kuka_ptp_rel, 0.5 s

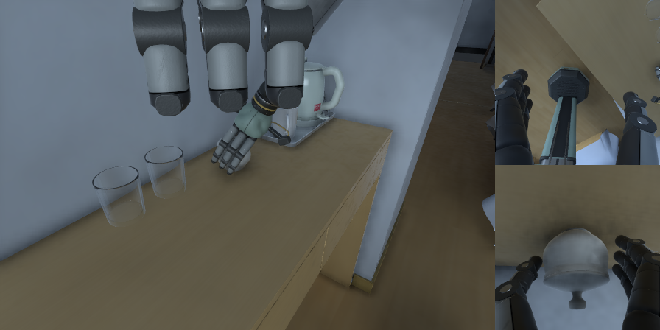R joints -45 114 12 113 -39 -25 65, 514 -512 842, 43 -26 -87, 52 85 0, 101, tips 0 -60 146, 23 59 147, 0 59 147, -23 59 147. L joints 138 -15 -131 65 -59 64 -100, 562 -78 1141, 0 0 -100, 0 -100 0, 126, tips 0 76 145, 23 -74 147, 0 -74 147, -23 -74 147. Torso joints 699. Camera 571 106 1162, -12 -86 -50, -99 15 -1

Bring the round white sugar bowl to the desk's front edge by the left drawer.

R: GRIP(88.5)
R: SET_thumb({thumb_x 0.0, thumb_y -2.3, thumb_z -1.7})
R: SET_index({index_x 0.0, index_y -4.0, index_z -1.2})
R: SET_middle({middle_x 0.0, middle_y -4.0, middle_z -1.2})
R: SET_ring({ring_x 0.0, ring_y -4.0, ring_z -1.2})
